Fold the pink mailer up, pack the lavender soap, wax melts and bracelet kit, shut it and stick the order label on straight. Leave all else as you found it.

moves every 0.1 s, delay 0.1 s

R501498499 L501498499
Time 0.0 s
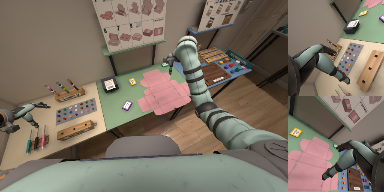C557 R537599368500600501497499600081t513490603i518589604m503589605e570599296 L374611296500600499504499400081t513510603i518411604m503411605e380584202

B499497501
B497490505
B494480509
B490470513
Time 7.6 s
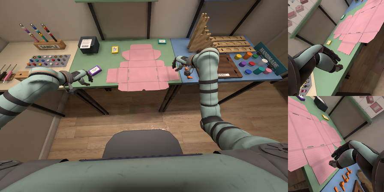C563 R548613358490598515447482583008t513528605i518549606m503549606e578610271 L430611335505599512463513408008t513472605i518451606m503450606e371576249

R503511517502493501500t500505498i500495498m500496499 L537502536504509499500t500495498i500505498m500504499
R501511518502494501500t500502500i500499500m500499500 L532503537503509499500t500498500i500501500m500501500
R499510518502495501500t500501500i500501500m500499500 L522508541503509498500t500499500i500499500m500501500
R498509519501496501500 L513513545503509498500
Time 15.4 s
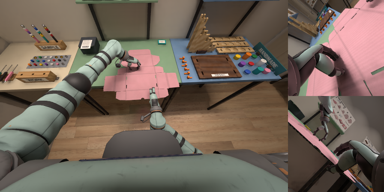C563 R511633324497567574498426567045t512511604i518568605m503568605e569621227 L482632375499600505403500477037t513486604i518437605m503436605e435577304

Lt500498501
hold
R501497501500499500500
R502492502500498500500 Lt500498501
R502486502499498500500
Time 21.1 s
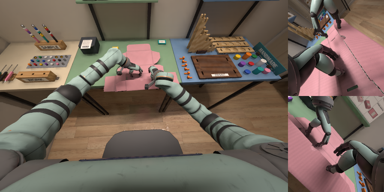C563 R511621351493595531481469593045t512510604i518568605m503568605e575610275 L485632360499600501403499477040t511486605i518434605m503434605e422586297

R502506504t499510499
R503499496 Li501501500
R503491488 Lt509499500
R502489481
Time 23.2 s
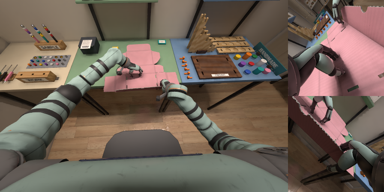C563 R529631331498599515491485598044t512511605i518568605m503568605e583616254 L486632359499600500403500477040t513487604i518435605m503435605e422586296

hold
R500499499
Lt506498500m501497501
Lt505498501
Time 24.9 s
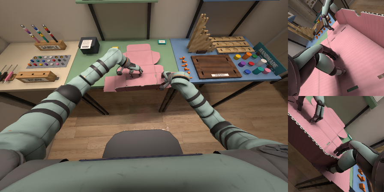C563 R531629348497599514484486598045t512510605i518568605m503568605e584610269 L485632359499600500403499477040t515487605i517435605m504434605e422586296

R485500514495498499500t501502500
R483499511494498499500 Lt497500501i500499501
R482498507493497499500 Lt497500500
R481498504491497498500 Li501499501
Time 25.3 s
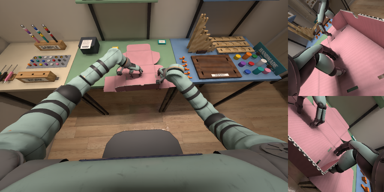C563 R525629353499600505480495598044t513511605i518568605m503568605e578608277 L486632359499600500403499476040t515487605i517435605m504434605e422586296

R481498502490497497500 Lt496500500
R481497499489497497500e481491519 Li501498500
R482497496488497497500 Lt495500500
R484497493488497497500 Lm500498501
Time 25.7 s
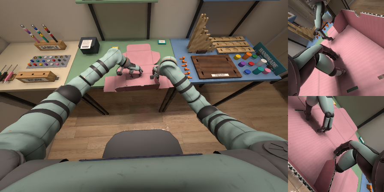C563 R517629352503599489475511596044t513511605i518568605m503568605e569605285 L486632359500600500403500476040t515487604i517435605m504434605e422586296

R485498490488497496500
R487500488489498496500 Lt494500500
R489501486490499497500 Li501498501
R493500489493500498500
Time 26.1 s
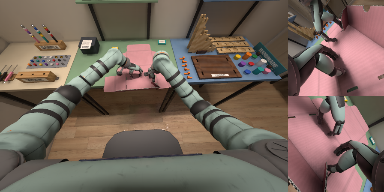C563 R511628346508596472473529592043t512512605i518568605m503568605e562603287 L486632359500600500403500476040t515487604i517435605m504434605e422586296

R497500495 Lt493500501
Rt501499500 Lt493500500
Li502498500
R501492506504498502500t501498500 Lt492501500m500499501
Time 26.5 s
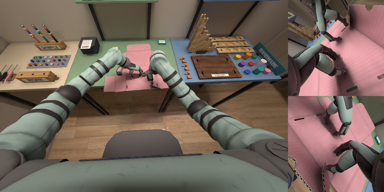C563 R510629344510594468473533591043t513512604i518568605m503568605e561604287 L486632359500600500403500476040t514486605i517435606m503434605e422586296

R502477516512495504500
R504467519514491505500
R506466516511484505500 Lt492501500
R508473515509480505500t500499500
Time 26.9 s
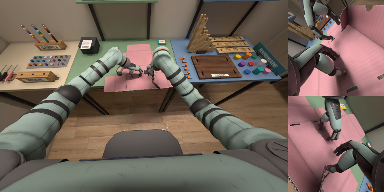C563 R512616351506599487458515589044t513511604i518568605m503568605e566600290 L486632359499600500403499476040t514487605i519434605m503434605e422586296

R511484519508480506500t499500500 Lt491501499i500498500
R514493522507480507500
R516498523507480508500
R517501524508481509500 Li499499501
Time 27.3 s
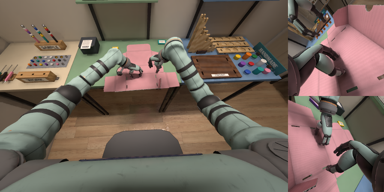C563 R517612360498600499431499573044t513511604i518568605m503568605e574597292 L486632359500600500403500476040t514487604i519434605m503434605e422586296

R519504525510482510500 Lt491500500
R520505525511485513500
R520506525512489515500 Lt491500500m501498501
R520508523513493517500
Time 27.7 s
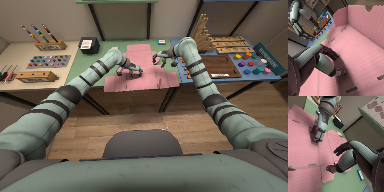C563 R525614371478597513419474553044t513511604i518568605m503568605e577597290 L486632359500600500403500476040t513487605i518435606m503434605e422587296

R520509521513496518500
R520510520513498519500 Li500498500
R519512519513499519500 Lm501498501
R514516516511500517500
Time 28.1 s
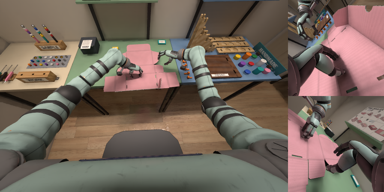C563 R532617379453584527428446543044t513511604i518568605m503568605e575600289 L486632359500600500403500476040t513487605i518435606m503434605e422586296

R508521513508500512500
R503524509505500507500
R499524504502500503500
R498518501
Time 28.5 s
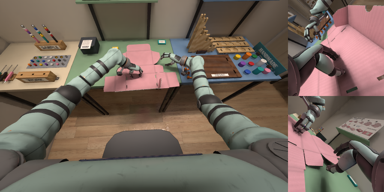C563 R535626384439571535438430536044t513511604i518568605m503568605e570597293 L486632359500600500403500476040t513487605i518435605m504434605e422586296

R499507501500500500500
R499503501 Lt491500499
hold
R499502501500500499500t500496500
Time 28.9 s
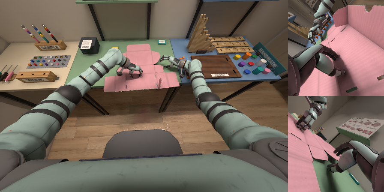C563 R535628384439571535439429536041t513514604i518568605m503568605e570596294 L486632359500600500403500476040t513487605i518434605m504434605e422587296

hold
Li500498500
R495501501t500494501
R490501501
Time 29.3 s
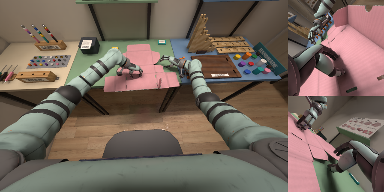C563 R535628384439571536439430536041t513514604i518568605m503568605e569597294 L486632359500600500403500476040t513487604i518434605m504434605e422587296

R487502501t500494501
R487503501t501494500
R488501501
R487498499t502493500
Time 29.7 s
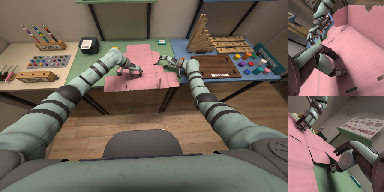C563 R530628384439571536439430536043t511512604i518568605m503568605e567597294 L486632359500600500403500476040t513487604i518434605m504434605e422587296

R487493496499500499500
R489488492498500497500
R489485490496498494500
R488484491494496490500t503502501
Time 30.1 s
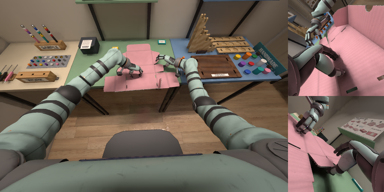C563 R526624381442574534436433537050t511505604i518568605m503568605e568601289 L486632359500600500403500476040t513487604i518435605m504434605e421586296

R486486492493495487500t503503500
R484488494493495486500t503504500 Lt492499500
R481491495493496486500t502504500
R481495496492497485500t501504500e495490512
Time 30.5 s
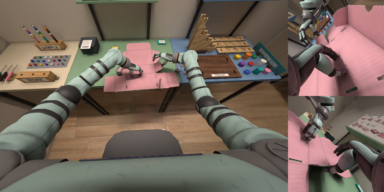C563 R520619378456587522422451538048t513508605i518568605m503568605e570598292 L486632359500600500403500476040t513487604i518434605m504434605e422586296

R480499497493497486500t501504500 Lm500498502
R479501499494497487500t501504500
R480503501494498488500t501504500 Li500498501
R480506503495499490500
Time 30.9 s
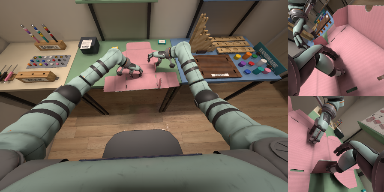C563 R511620376477597510411475539045t513510605i518568605m503568605e566593298 L486632359499600500403499476040t513487605i518434605m504434605e422586296

R482509504497500493500
R484512505498500496500
R487514506499500497500
R488514507499500497500
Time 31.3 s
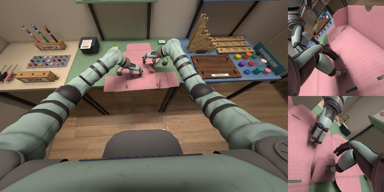C563 R506624377484598507410483539044t513511605i518568605m503568605e559589301 L486631359500600500403500476040t513487605i518434606m504434605e422586296

R491511505
Li500498500
R500494500500502500500t500501500
R504480498500503500500 Lm500498501
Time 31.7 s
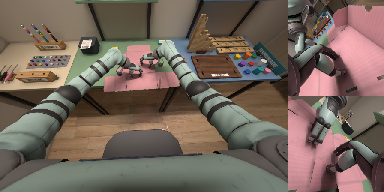C563 R503627378486599506409485540043t514512605i518568605m503568605e557588302 L486631358500600500403500476040t513487605i518434606m504434605e422586296

R505472495500504500500t499500500
R505470494500505500500t499500499
R504477496t499499500 Li500498500
hold
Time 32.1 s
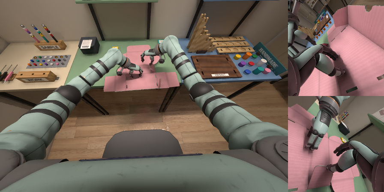C563 R505615376487599507412485545043t513512604i518568605m503568605e562589301 L486631359500600500403500476040t512487605i518434605m503434605e422586296

R500499501
R499500501t500499500
hold
hold
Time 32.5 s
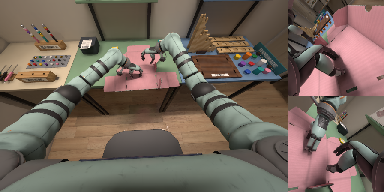C563 R505614376487599507412485545044t513511605i518568605m503568605e562589301 L486631358499600500403499476040t512487605i518434605m503434605e422586296

Lt493500499
hold
Li500499500
R500498493498505499500t500495500i500505500m500505500
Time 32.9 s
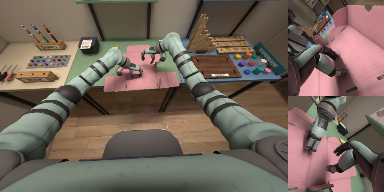C563 R505614376487599507412485545044t513511604i518568605m503568605e562589301 L486632358500600500403500476040t512487604i518434605m503434605e422587296

R502494477495514497500t500490500i500511500m500510500
R503491465493521495500t500485500i500515500m500515500
R503490461492523494500t500484499i500515499m500515499e510516484
R504491461492523494500t500489499e505513487 Lt494499500
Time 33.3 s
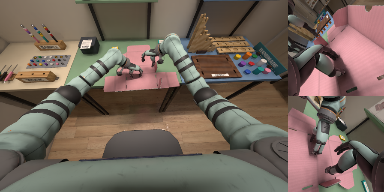C563 R506611362494600501427495569073t513497605i518583606m503582606e568596294 L486632359500600500403500476040t512487604i518434605m503434605e421587296

R505493462491523494500e503510490
R505494463491523494500m500502500e499508493
R505493464491523493500
R505497464491522493500
